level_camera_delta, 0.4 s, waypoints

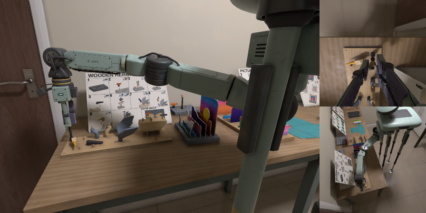R -364 264 620, 0 100 0, -28 0 96, 17. Base. Camera 364, 0 31 95, 100 -1 0

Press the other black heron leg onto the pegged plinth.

R500499500500499501489 B499500500
